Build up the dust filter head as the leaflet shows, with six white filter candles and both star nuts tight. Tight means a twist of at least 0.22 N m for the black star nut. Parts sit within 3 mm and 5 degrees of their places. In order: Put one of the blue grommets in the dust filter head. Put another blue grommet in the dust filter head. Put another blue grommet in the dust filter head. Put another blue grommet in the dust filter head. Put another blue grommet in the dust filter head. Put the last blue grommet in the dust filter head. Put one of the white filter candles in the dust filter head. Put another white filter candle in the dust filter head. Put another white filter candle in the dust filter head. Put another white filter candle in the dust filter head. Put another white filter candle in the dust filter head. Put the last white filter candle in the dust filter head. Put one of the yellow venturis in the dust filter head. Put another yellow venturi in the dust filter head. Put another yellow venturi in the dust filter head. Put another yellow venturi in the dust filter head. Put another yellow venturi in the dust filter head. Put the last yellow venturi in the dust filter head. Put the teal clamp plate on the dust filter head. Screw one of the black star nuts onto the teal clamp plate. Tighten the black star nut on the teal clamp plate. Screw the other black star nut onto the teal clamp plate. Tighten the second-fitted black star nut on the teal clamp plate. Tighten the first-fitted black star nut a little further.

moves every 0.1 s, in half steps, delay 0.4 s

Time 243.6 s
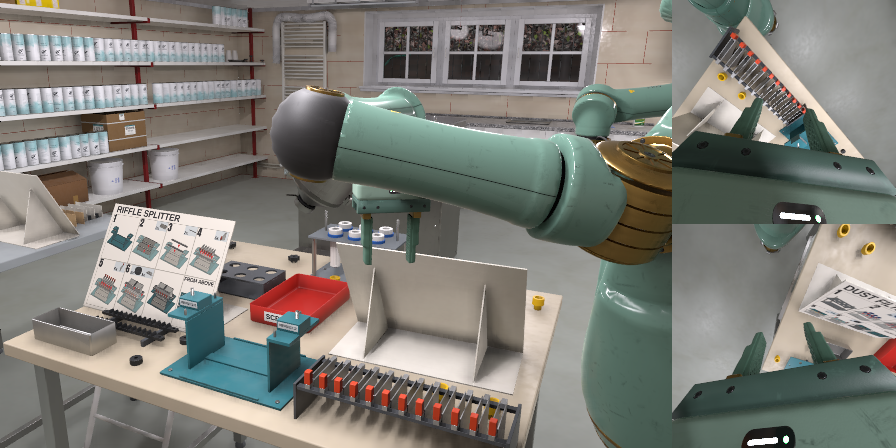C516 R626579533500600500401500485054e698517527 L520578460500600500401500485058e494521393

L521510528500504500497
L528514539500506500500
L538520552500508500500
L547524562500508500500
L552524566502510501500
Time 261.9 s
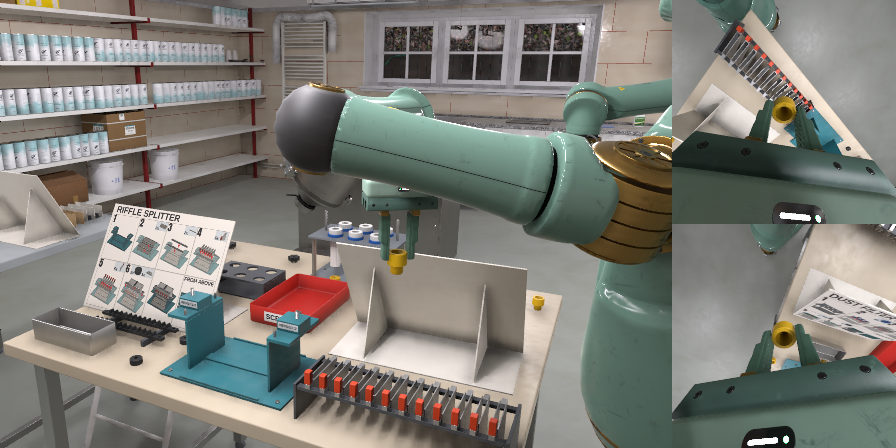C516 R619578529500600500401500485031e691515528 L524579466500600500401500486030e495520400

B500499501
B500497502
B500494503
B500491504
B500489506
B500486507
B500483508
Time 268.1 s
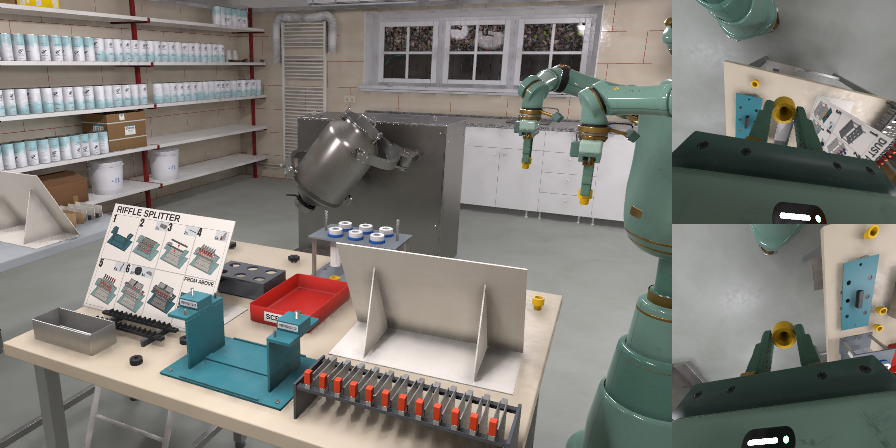C516 R651578703500600500457500410031e692515762 L651579588500600500457500410030e689520527

B500478512
B500480510
B500482509
B500485508
B500487507
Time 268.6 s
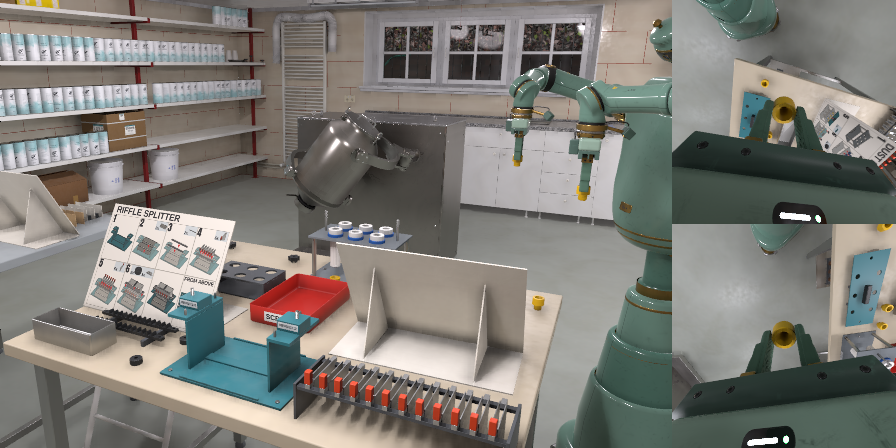C516 R647578713500600500462500407031e685515774 L654579598500600500462500407030e696520539

B500490506
B500492504
B500495502
B500498501
hold
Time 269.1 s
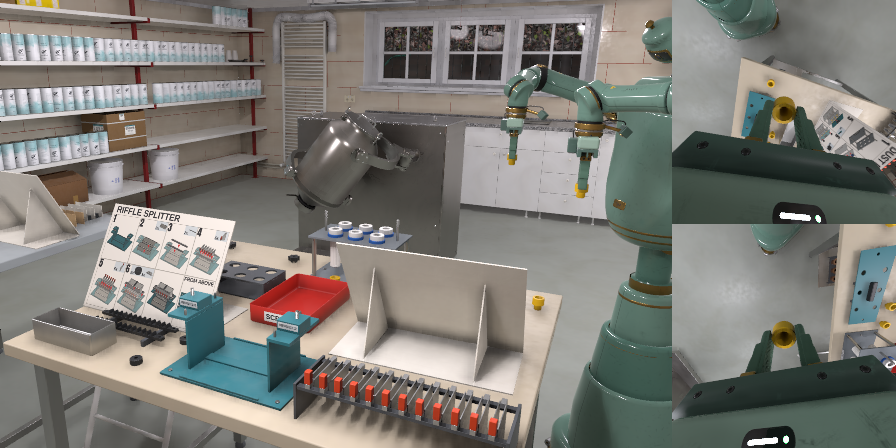C516 R645578718500600500465500406031e681515781 L655579604500600500465500406030e700520547

hold
hold
hold
hold
B501498502
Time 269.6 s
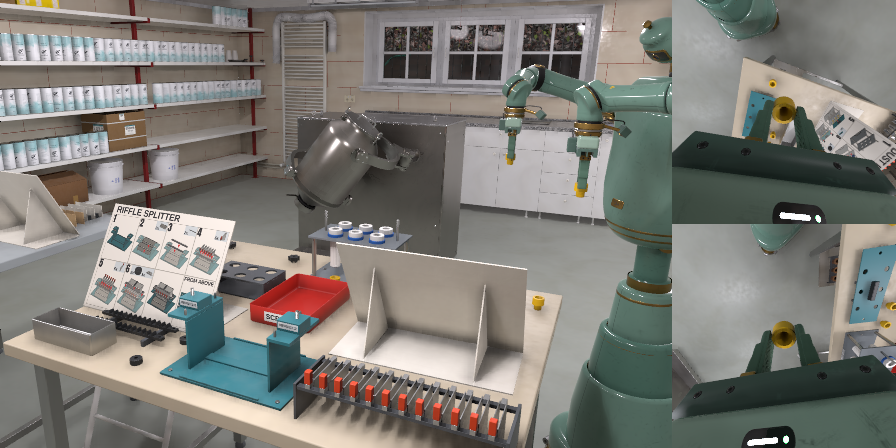C516 R644578720500600500466500406031e680515783 L656579606500600500466500406030e700520549

B503495504
B505492506
B506489509
B508486512
B511483514
B512481517
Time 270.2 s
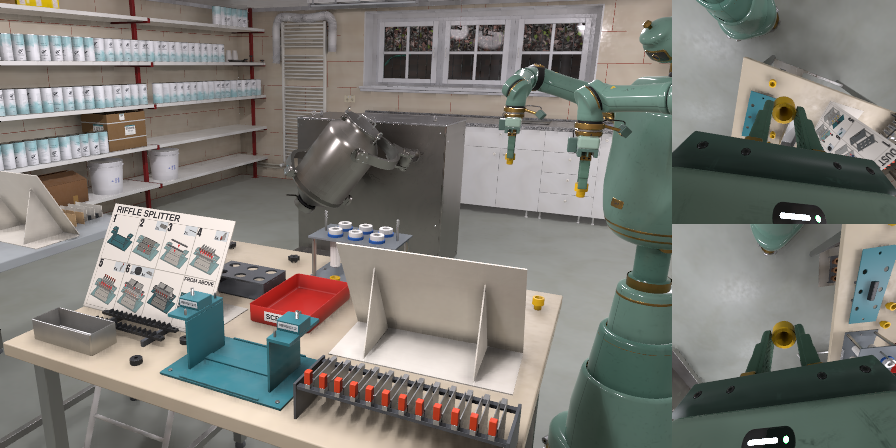C516 R644578720500600500467500406031e678515784 L656579606500600500467500406030e700520550

B514478519
B516474521
B517472524
B519470526
B521467528
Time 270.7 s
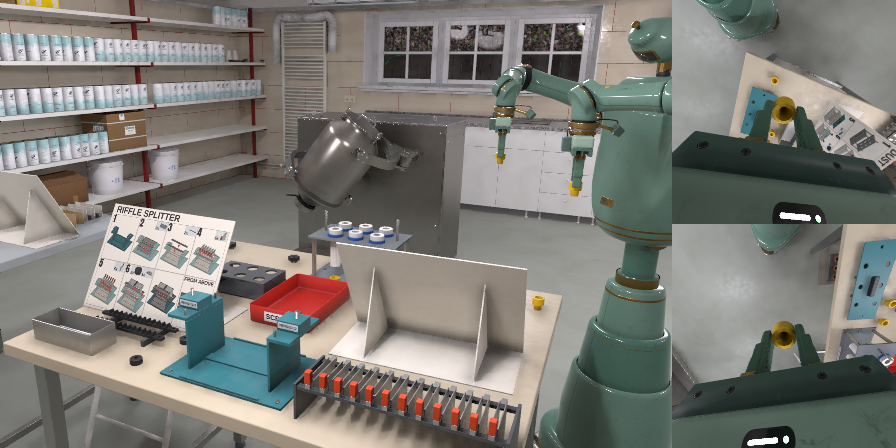C516 R636578723500600500471500404031e667515788 L653579609500600500471500404030e701520555

B522465530
B523463531
B525461533
B526459535
B527458536
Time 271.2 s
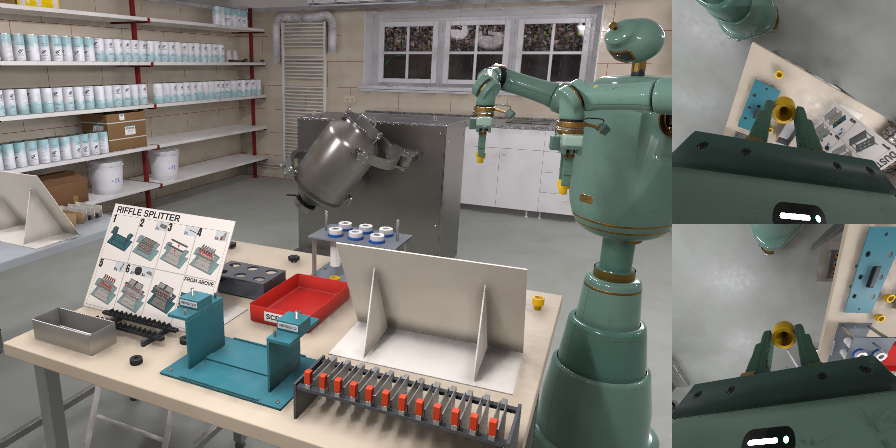C516 R619578727500600500481500402031e644515794 L647579616500600500481500402030e700520566

B528457537
B529455539
B530453540
B530453540
B531451542
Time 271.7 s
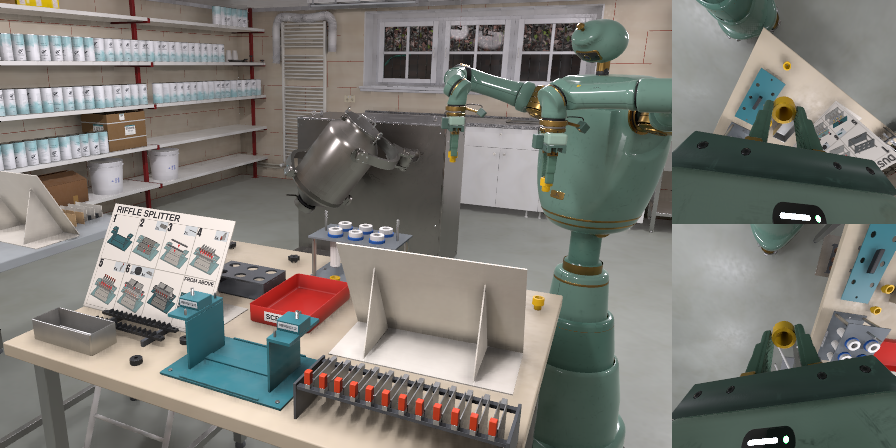C516 R596578730500600500494500400031e612515800 L638579623500600500494500400030e697520581

B531451542
B532451542
B532451542
B532451542
B532450543
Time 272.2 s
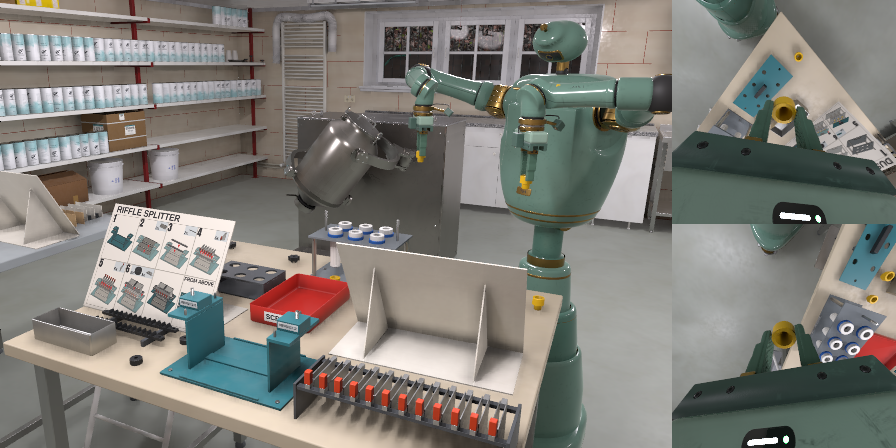C516 R568578729500600500509500400031e574515801 L627579631500600500509500400030e692520598

B531451542
B531452541
B531453540
B531453540
B529454539
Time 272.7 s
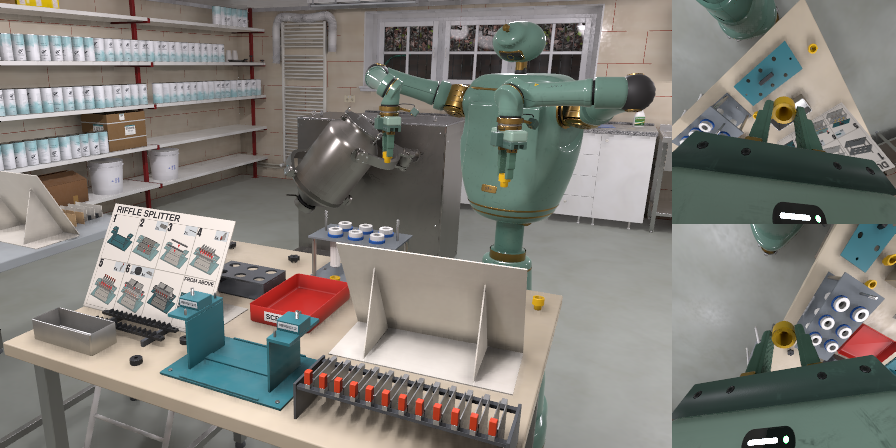C516 R540578723500600500526500403031e533515795 L614579636500600500526500403030e683520614

B528455538
B528457537
B527459536
B525461534
B524462532
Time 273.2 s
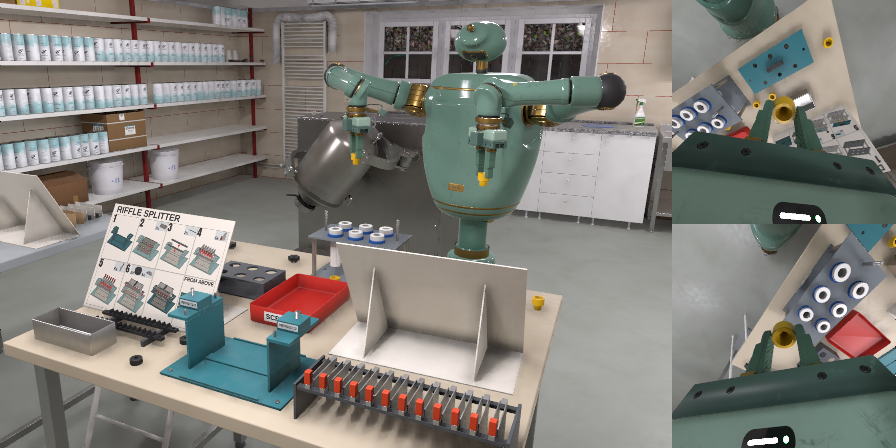C516 R514578714500600500541500409031e496515784 L600579639500600500540500409030e672520629

B523464531
B521466529
B519469526
B518471524
B516474522
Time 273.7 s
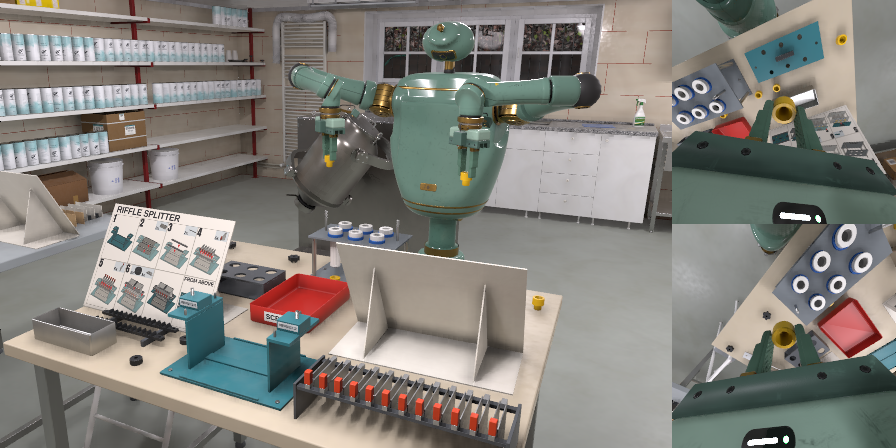C516 R493578702500600500552500415031e466515769 L589579640500600500552500415030e662520639

B515476520
B513479518
B511482516
B509485513
B507488510
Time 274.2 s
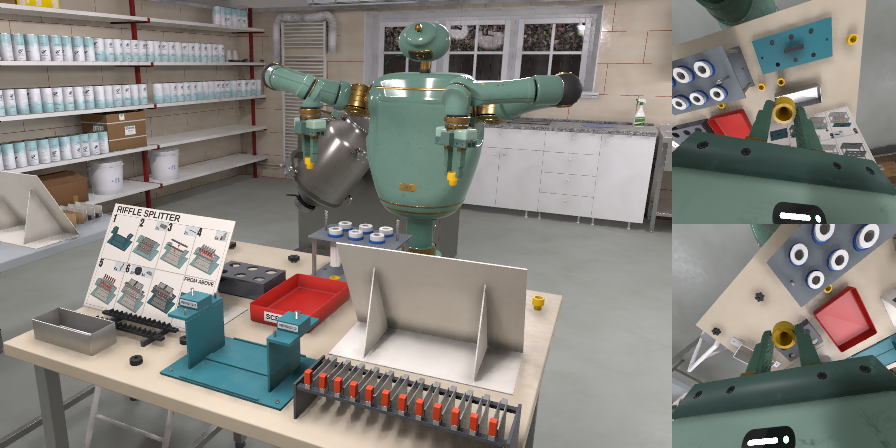C516 R478578692500600500561500421031e445515756 L580579640500600500561500421030e653520646

B506491507
B504494505
hold
hold
hold
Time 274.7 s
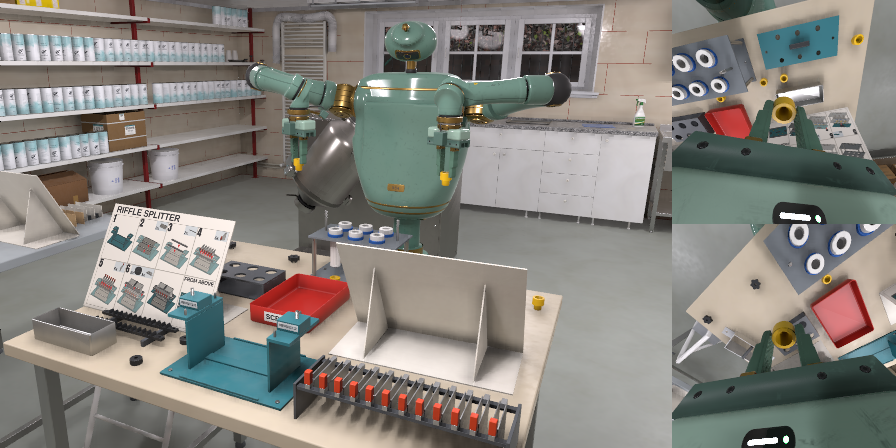C516 R471578686500600500565500424031e434515748 L576579639500600500565500424030e647520650

hold
hold
R507504504500504500500
R521506507500508500500
R534512510500512500500
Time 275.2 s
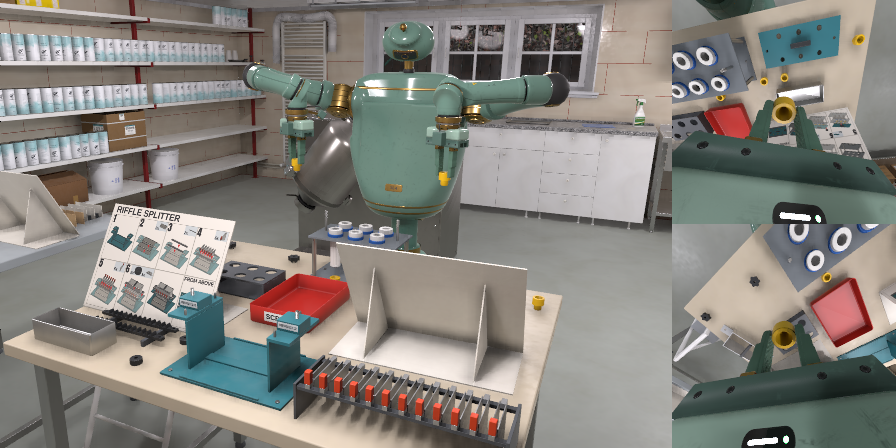C516 R470578685500600500566500425031e432515746 L575579639500600500566500425030e646520650

R544518513500518500500
R556524517500524500500
R566530521498526499500
R570530519498528499500
R573532519501530498500
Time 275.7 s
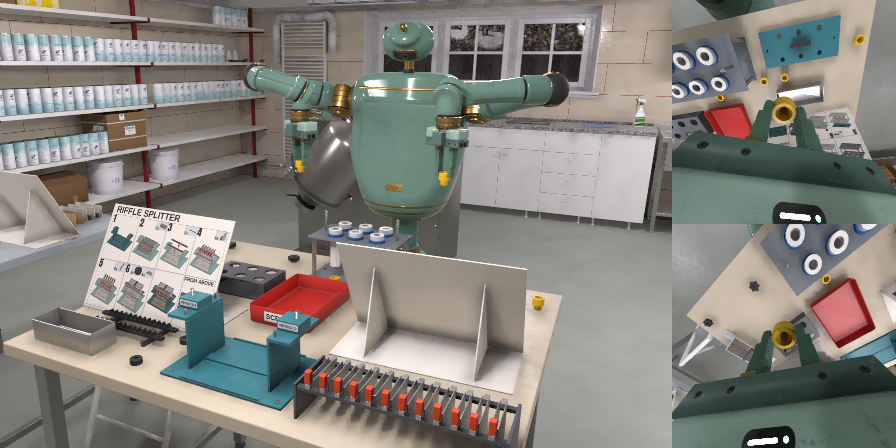C516 R474580686500600500561500421031e432516745 L575579639500600500566500425030e646520650

R571536517501530498500
R567540519500530497500
R558552517498530499500
R548562514498528499500
R534568510498526499500
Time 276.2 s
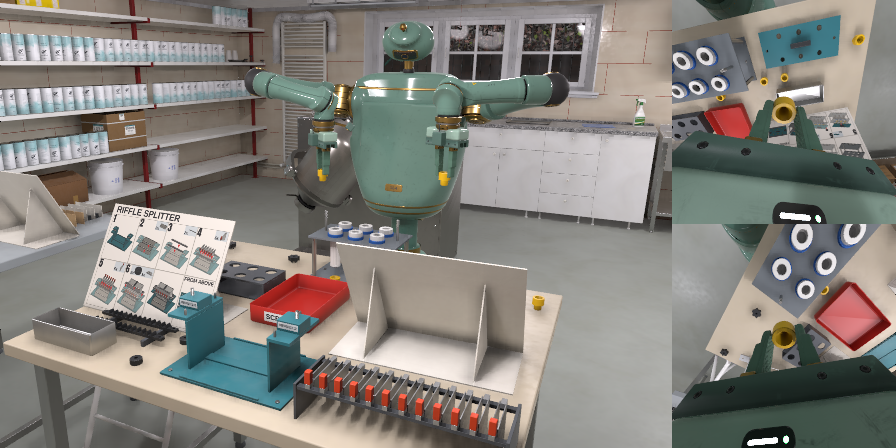C516 R492588691499600500539500408031e436520734 L575579639500600500566500425030e646520650

R519568505500522500500
R507562504500512500500
R503552503
R500540503
R500532503
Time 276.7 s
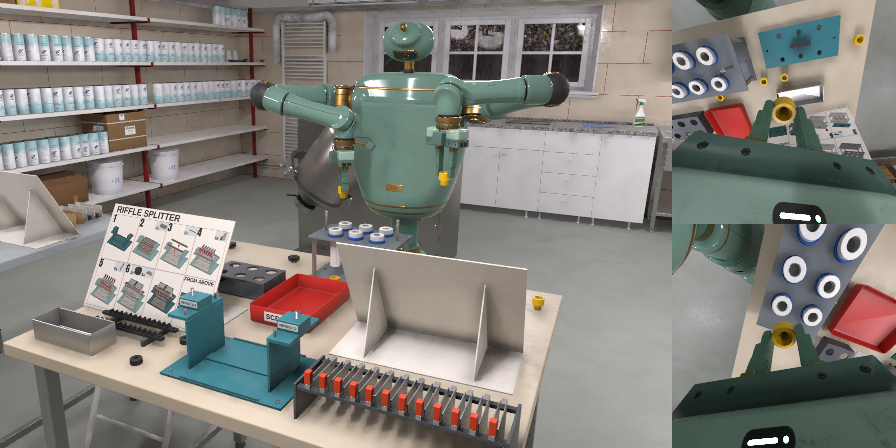C516 R506604695500600500513500401031e441531722 L575579639500600500566500425030e646520650

R502524501
R500516500
hold
hold
R502500501
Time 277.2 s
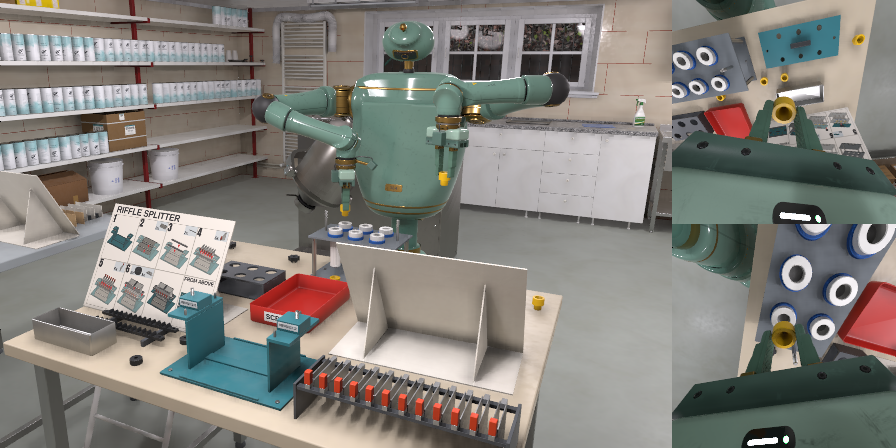C516 R507618695500600500507500400031e443540720 L575579639500600500566500425030e646520650

R502500501
hold
hold
R500500500
R502506501
R502510501
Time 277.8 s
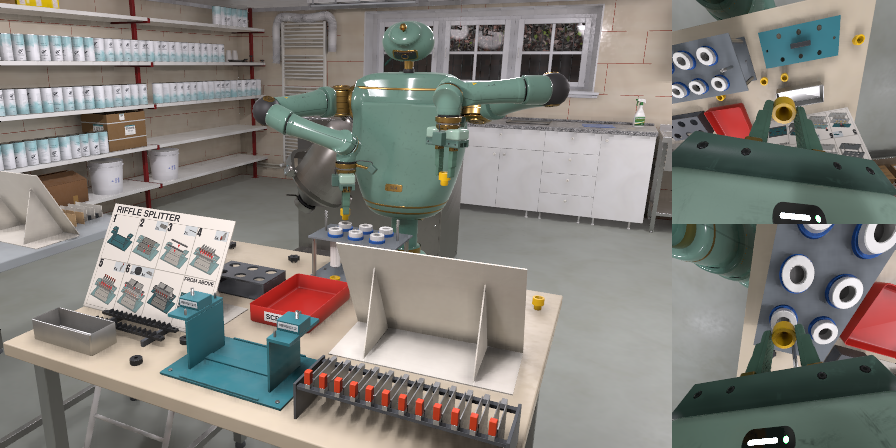C516 R508620695500600500507500400031e443542719 L575579639500600500566500425030e646520650

R502510501
R499508502
R500506500
R500506500
R500508500
R499510502
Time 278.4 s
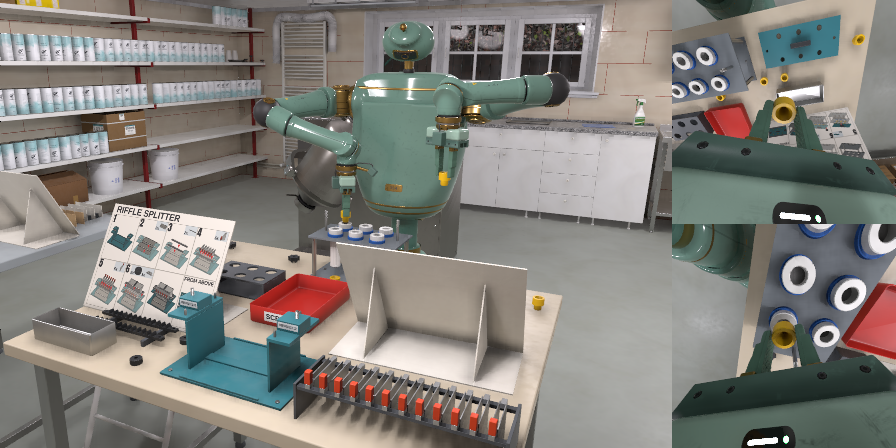C516 R508622695500600500507500400031e444543719 L575579639500600500566500425030e646520650

R500508500
R500508500
R502508501
R502508501
R499508502
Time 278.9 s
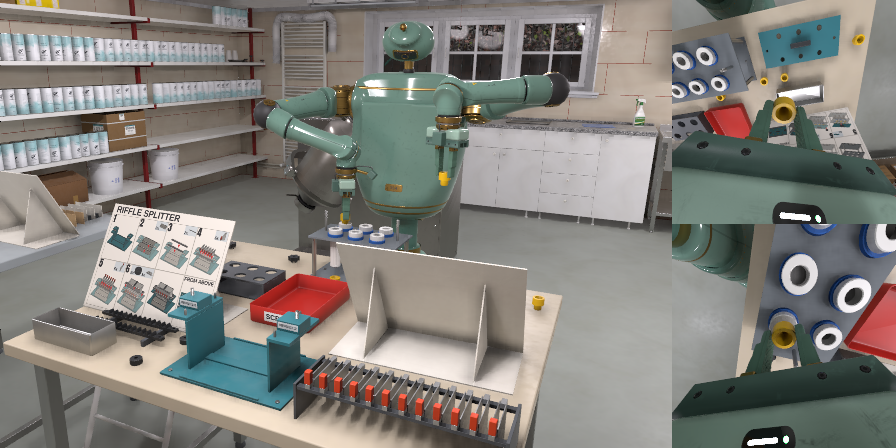C516 R508624695500600500507500400031e444544719 L575579639500600500566500425030e646520650

R499508502
R499508502
hold
R500500500
hold
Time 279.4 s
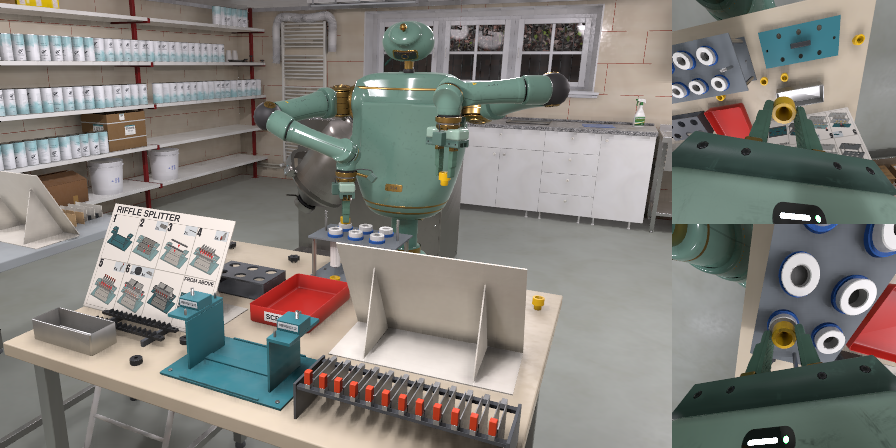C516 R508627695500600500507500400031e444546719 L575579639500600500566500425030e646520650

hold
hold
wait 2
R502500501500500500515
hold
hold
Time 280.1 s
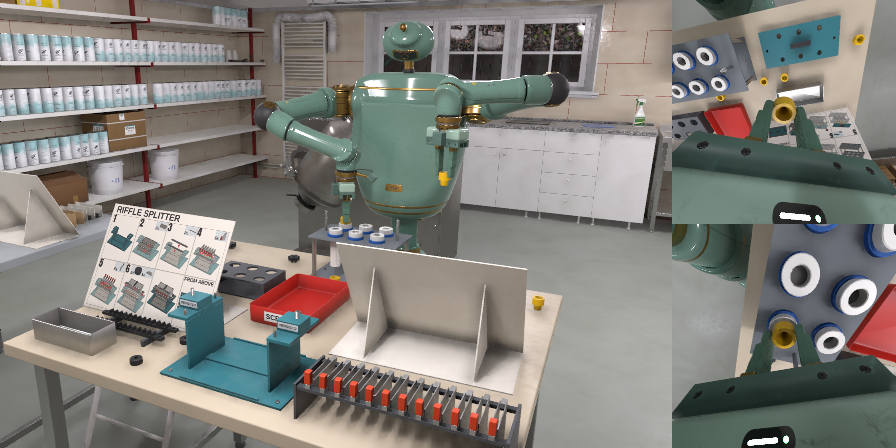C516 R508627695500600500507500400031e444546719 L575579639500600500566500425030e646520650

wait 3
R499494502
R499486502
R502478501
R502472501500502500500
R500466500500508500500
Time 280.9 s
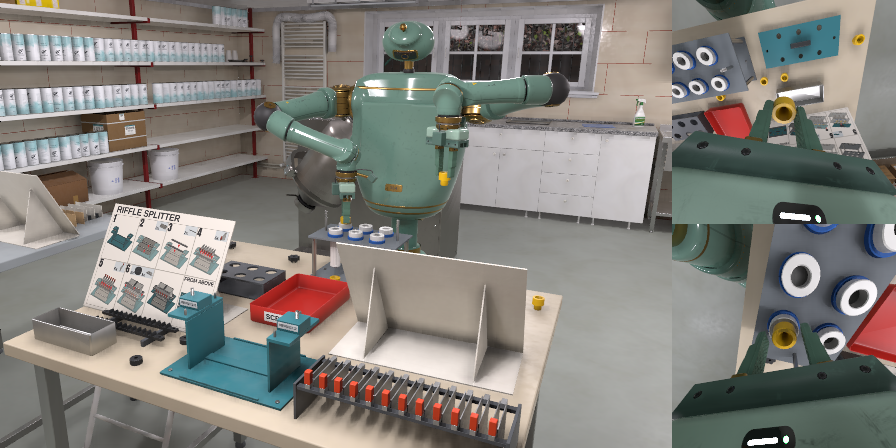C516 R508627695500600500507500400046e444546719 L575579639500600500566500425030e646520650

R498460499502516501500
R496460492503526503500
R494464482504532501500
R493472471504536501500
R491482464505536504500
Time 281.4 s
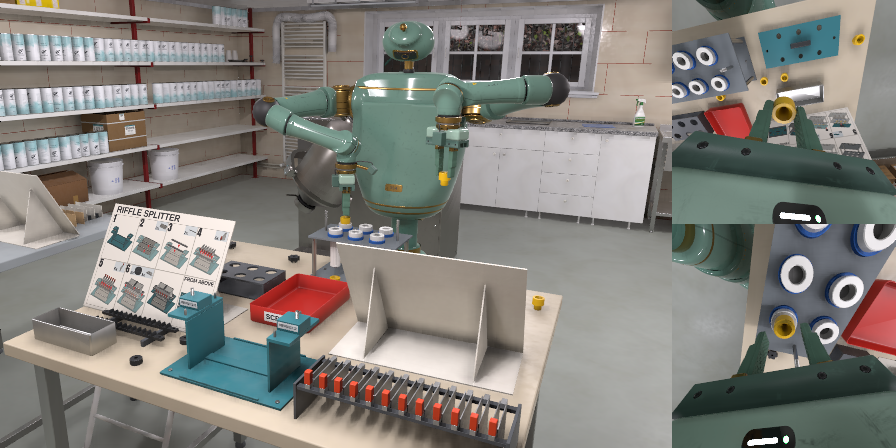C516 R508619695500600500503500400046e443542719 L575579639500600500566500425030e646520650

R489490460505536504500
R489496457503536503500
R488498459503536503500
R488500461503536503505
R489500460503536503500
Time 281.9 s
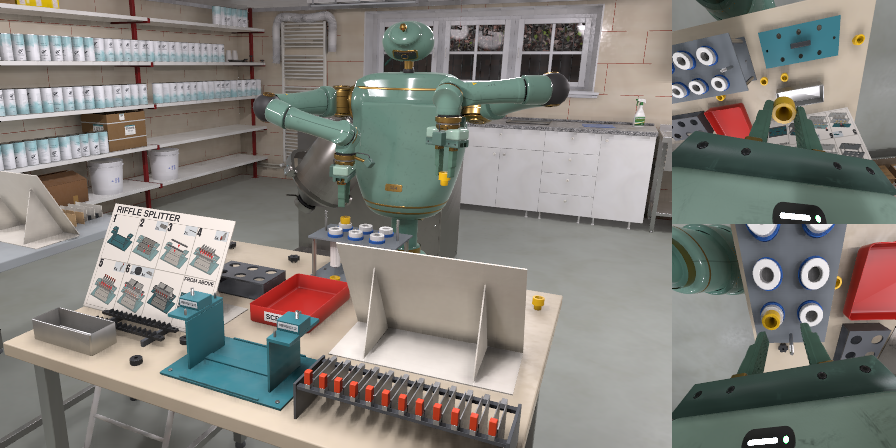C516 R506612688498600505471504404046e444539718 L575579639500600500566500425030e646520650

R489500460503536503500
R486500460502536504497
R486500460502536504500
R488500461503534503500
R488500461503536503500
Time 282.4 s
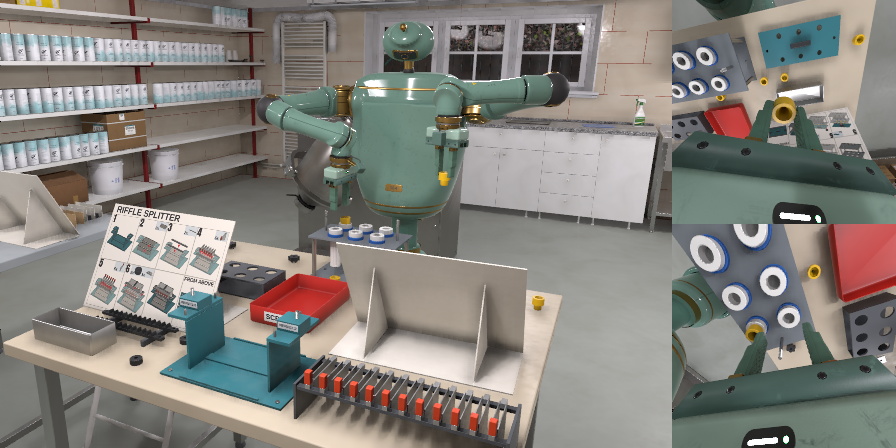C516 R502611676499600509439506421051e447540715 L575579639500600500566500425030e646520650

R488500459503536503500
R488502459503536503500
R489504460502536504500
R490506458500536503500
R493512461502534501500
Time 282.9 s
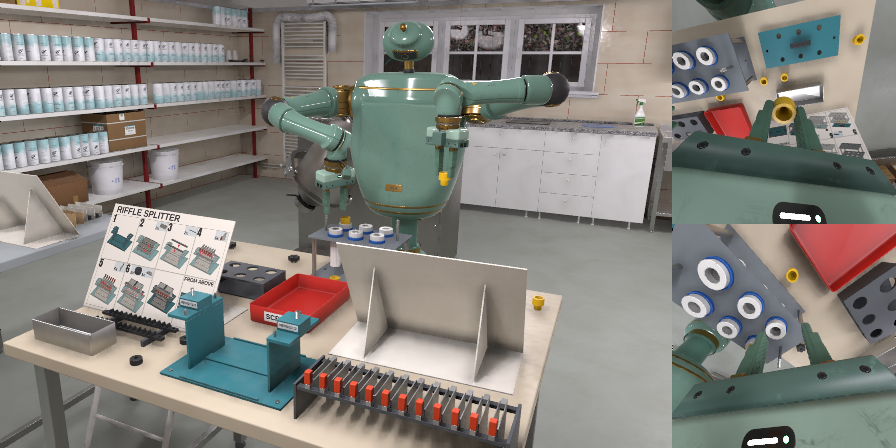C516 R499612665500599513416507447048e451541711 L575579639500600500566500425030e646520650

R495518462503534503500
R496528471502536504500
R497534479502536504500
R499540486503536503500
R501542493503536503500
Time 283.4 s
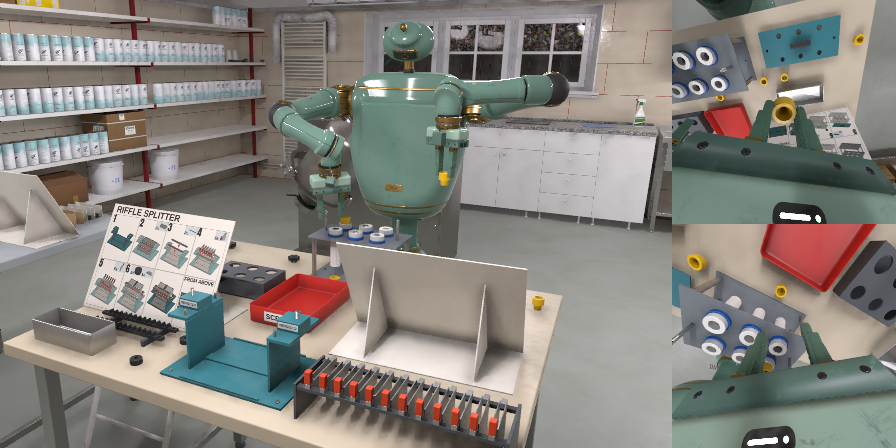C516 R496614653503599516402506479048e458544706 L575579639500600500566500425030e646520650

R503542500502536504500
R505542504502536504500
R504544508503536503500
R504544511503534503500
R505542509502524501500
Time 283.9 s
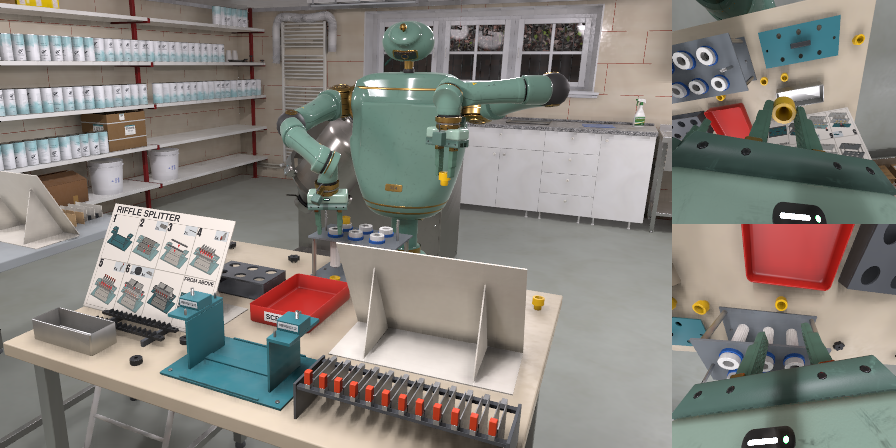C516 R496625649506598518401503515048e464551703 L575579639500600500566500425030e646520650

R506542508500514500500
R506542508500508500500
R504542508
R504542511
R504542511
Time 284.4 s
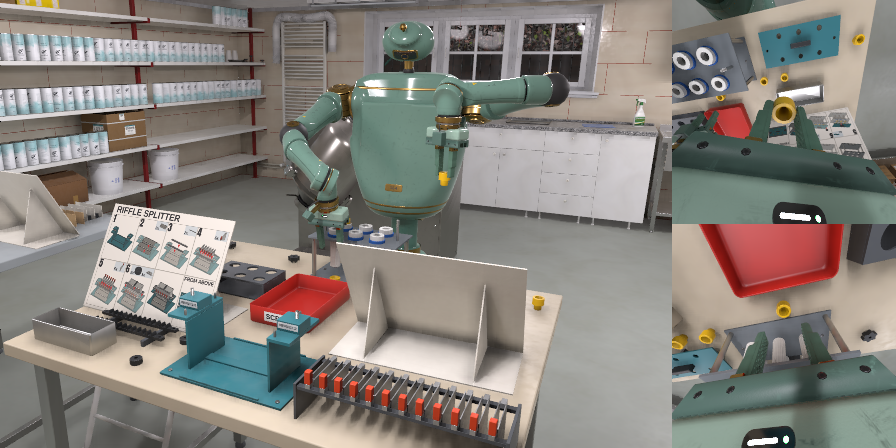C516 R497637651509598519409500542048e466560704 L575579639500600500566500425030e646520650

R504538511
R502530507
R502524507
R501520506
R502514504
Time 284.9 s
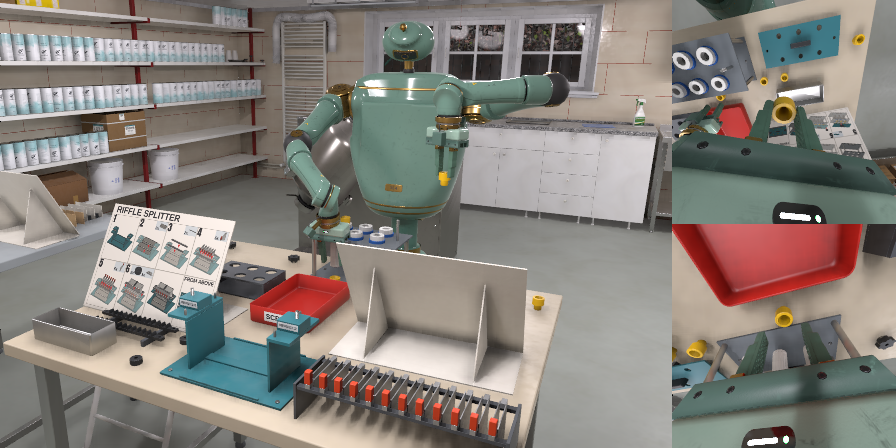C516 R498649653510598519410500544048e469567706 L575579639500600500566500425030e646520650

R502510501
hold
hold
hold
R502512501
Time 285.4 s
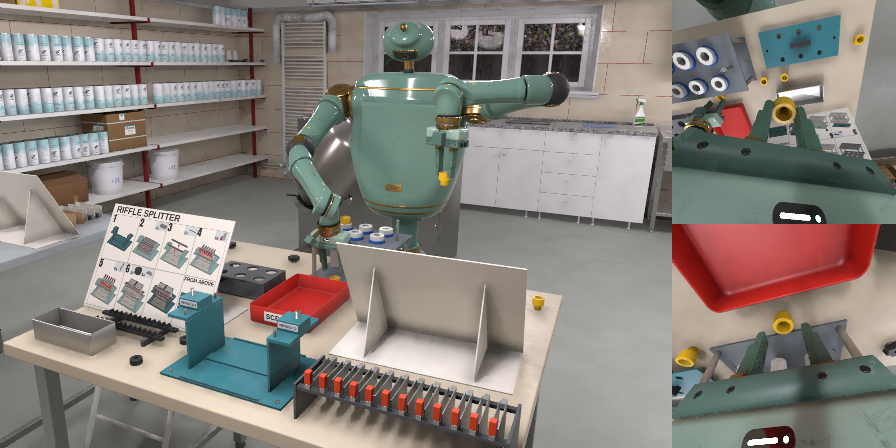C516 R499655655510598519410500544048e471571706 L575579639500600500566500425030e646520650

R503526503499500502500
R505532504
R502530504
R503524503
R500516503
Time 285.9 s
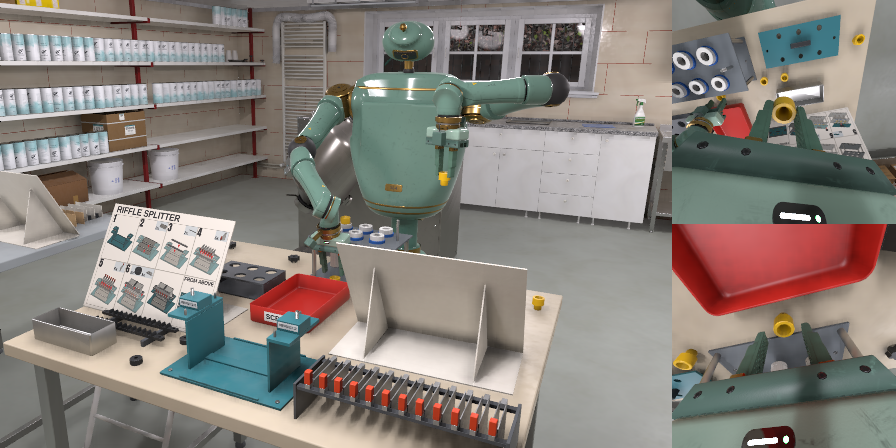C516 R499656654510598519410500544048e472572706 L575579639500600500566500425030e646520650

R500506500499498502500
hold
hold
R499500502498500499496
hold
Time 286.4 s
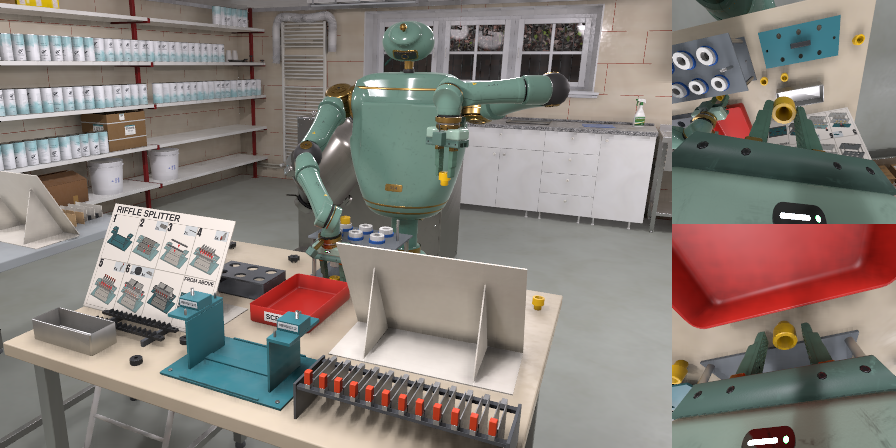C516 R499664655509598519410500544048e477576707 L575579639500600500566500425030e646520650

hold
R502498501
hold
R500500500502500501496
hold
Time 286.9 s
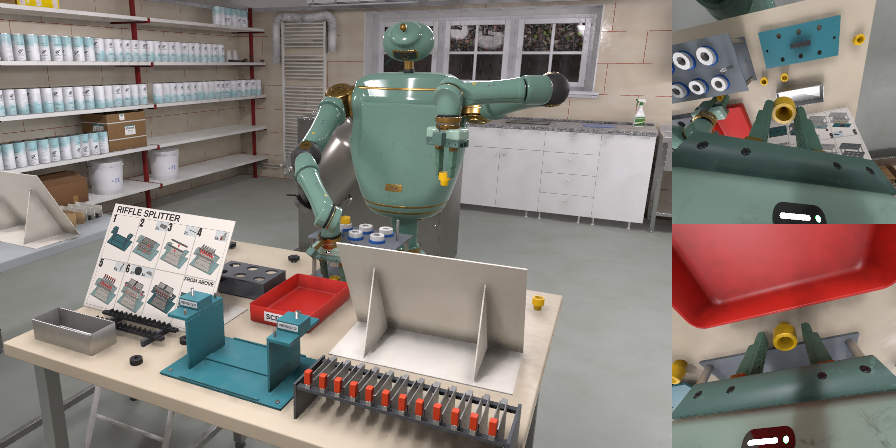C516 R499664655509598518410500544048e477576707 L575579639500600500566500425030e646520650

R500498500500500500496
hold
R502498501500500500496
R502500501
R500500500500500500496
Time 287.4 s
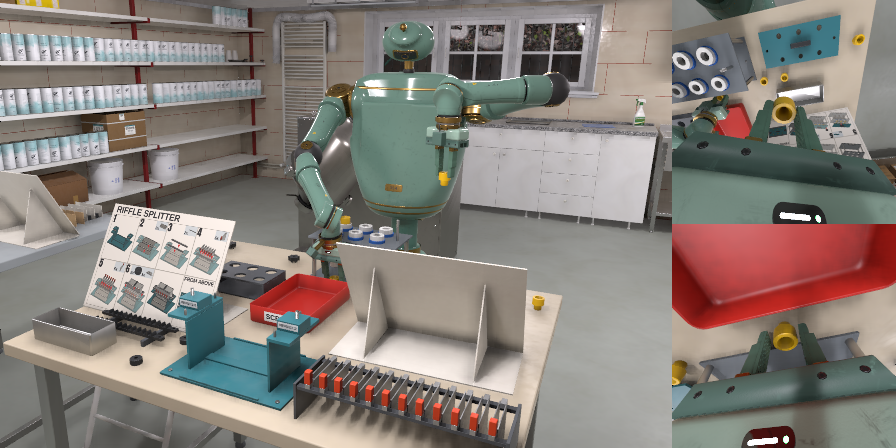C516 R499664655509598518410500544036e477576706 L575579639500600500566500425030e646520650

hold
hold
hold
R500500503500500500496
hold
hold
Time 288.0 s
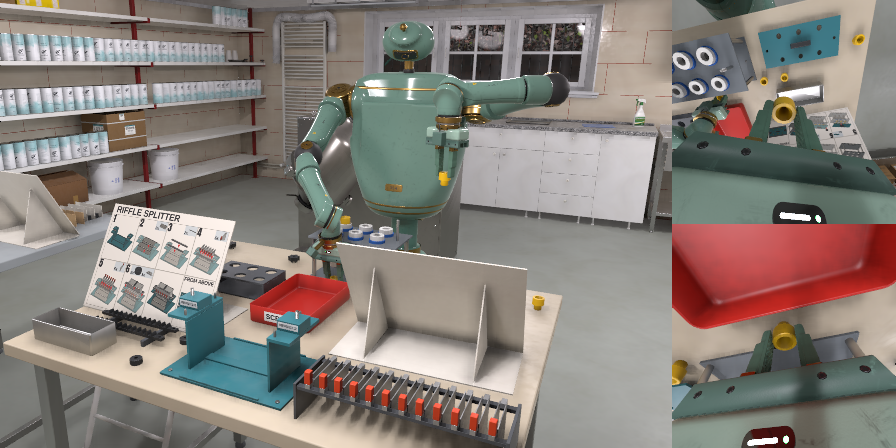C516 R499664655509598518410500544031e477576706 L575579639500600500566500425030e646520650

R500500500
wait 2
R498490499
R498478496
R498462493
R496450492
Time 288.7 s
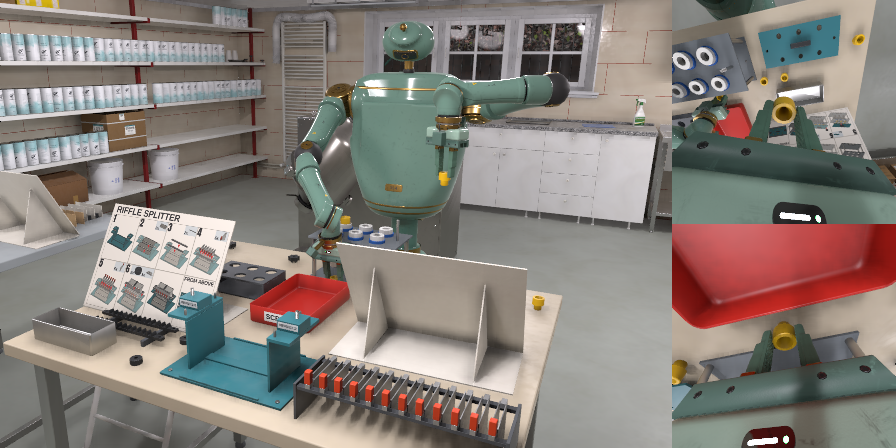C516 R499664655509598518410500544030e477576706 L575579639500600500566500425030e646520650

R493434489
R493422486e470464496
R491416485e473460496
R491416485e478454495
R493416486
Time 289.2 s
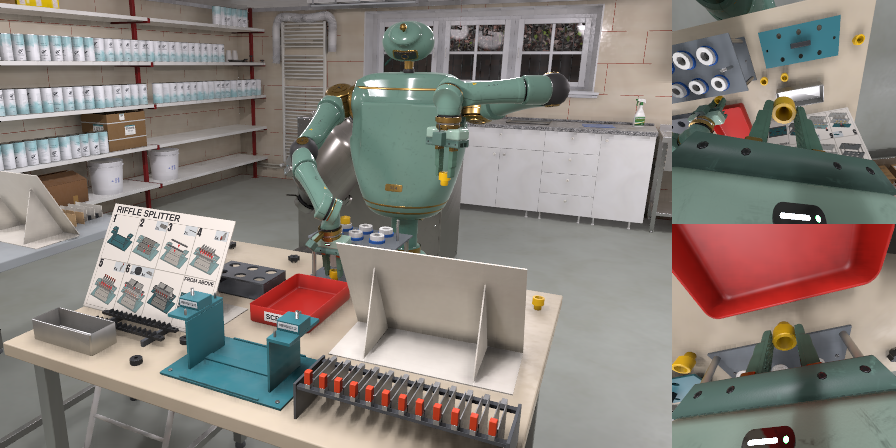C516 R499656654508598518410500544030e473572706 L575579639500600500566500425030e646520650

R492416488
R494416492
R497418500
R501428524
R503442549
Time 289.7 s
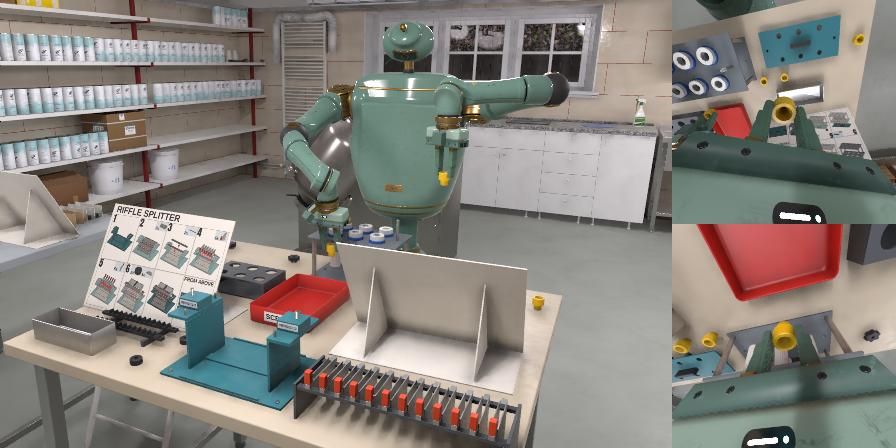C516 R497634649509598518410500544030e466560704 L575579639500600500566500425030e646520650

R506464568
R510484579501500498500
R511496581
R510506579
R510520563
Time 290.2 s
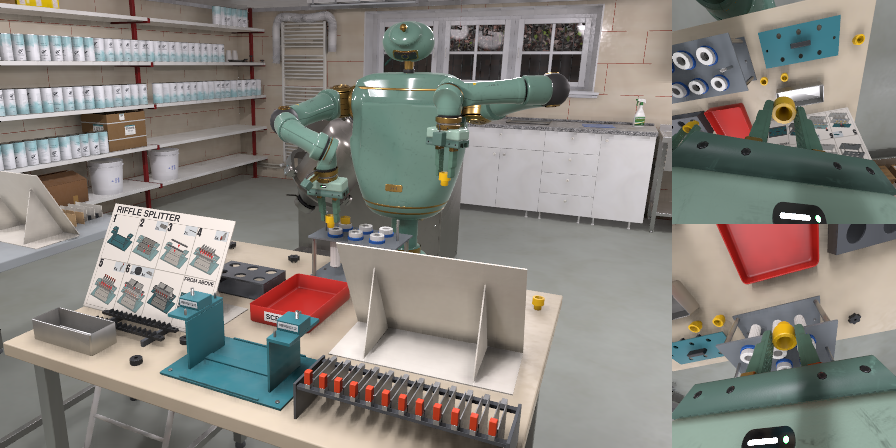C516 R496613653508598517410500544030e457548707 L575579639500600500566500425030e646520650

R510530547
R507534529
R503532515
R501526508
R499518504
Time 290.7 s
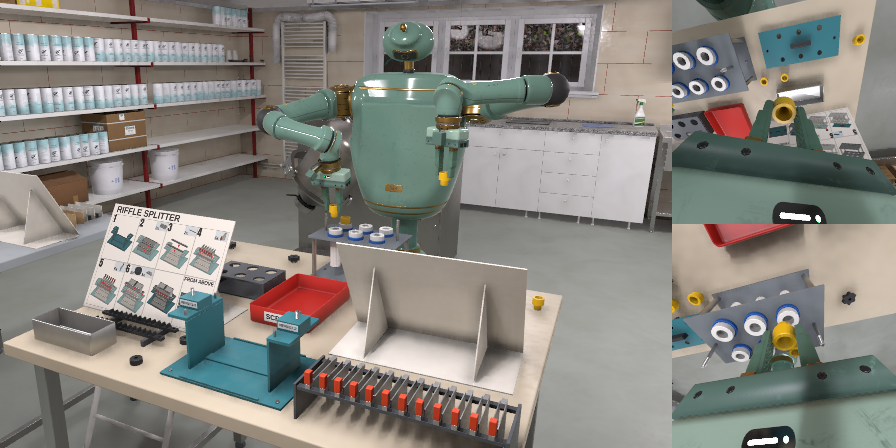C516 R499613674509598517410500544030e446549717 L575579639500600500566500425030e646520651

R499508502
R500502500
hold
hold
hold
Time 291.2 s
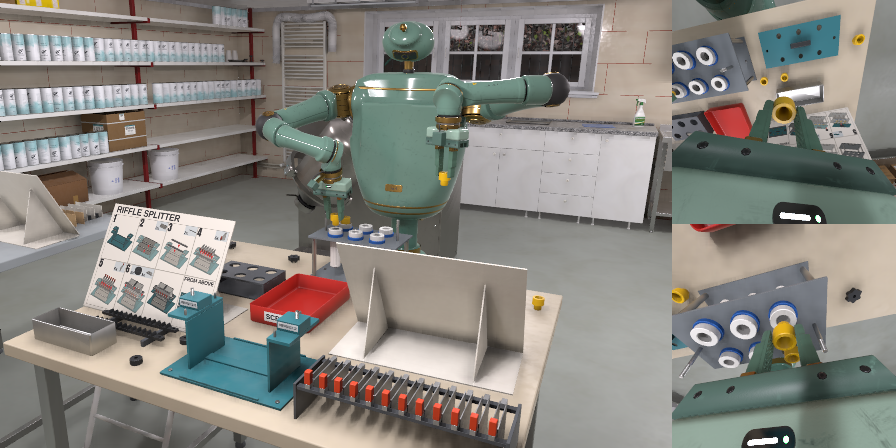C516 R499621678509598518410500544030e445554720 L575579639500600500566500425030e646520650

R502502501
R502504501
R503506500
R501506498
R500506500
R499508502
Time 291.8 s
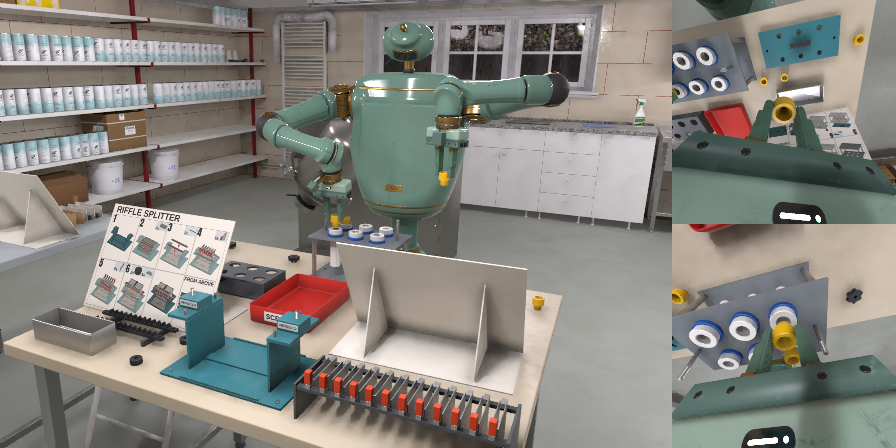C516 R499622678509598518410500544030e445554720 L575579639500600500566500425030e646520650

R499508502
R500508500
R500508500
R500506500
R500506500
